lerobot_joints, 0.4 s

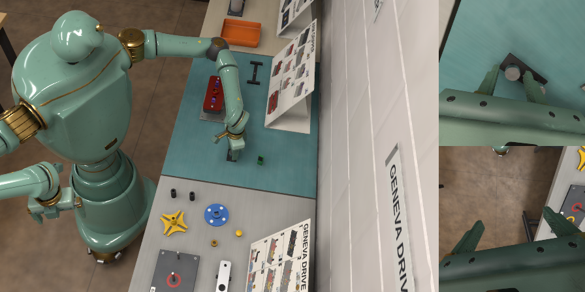R joints 140 73 -112 121 -114 125 -135, 370 -344 278, 0 0 -100, 65 76 0, 110. L joints 90 49 -99 90 111 -90 123, 517 295 40, 0 0 -100, -81 58 0, 46. Torso joints 326. Base. Camera 1026 -502 1407, -34 47 -82, 78 63 4
{"right_j1.pos": 140.0, "right_j2.pos": 73.3, "right_j3.pos": -111.9, "right_j4.pos": 121.4, "right_j5.pos": -114.0, "right_j6.pos": 125.0, "right_j7.pos": -135.5, "right_grip.pos": 100, "left_j1.pos": 89.9, "left_j2.pos": 49.4, "left_j3.pos": -98.5, "left_j4.pos": 90.3, "left_j5.pos": 111.5, "left_j6.pos": -90.1, "left_j7.pos": 122.8, "left_grip.pos": 42, "t1.pos": 325.9, "forward.pos": 0.0, "left.pos": 0.0, "turn_left.pos": 0.0}

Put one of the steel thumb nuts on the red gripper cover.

{"right_j1.pos": 140.0, "right_j2.pos": 73.3, "right_j3.pos": -111.9, "right_j4.pos": 121.4, "right_j5.pos": -114.0, "right_j6.pos": 125.0, "right_j7.pos": -135.4, "right_grip.pos": 100, "left_j1.pos": 89.6, "left_j2.pos": 49.3, "left_j3.pos": -98.5, "left_j4.pos": 90.0, "left_j5.pos": 111.2, "left_j6.pos": -89.7, "left_j7.pos": 122.5, "left_grip.pos": 5, "t1.pos": 325.9, "forward.pos": 0.0, "left.pos": -0.1, "turn_left.pos": 0.0}
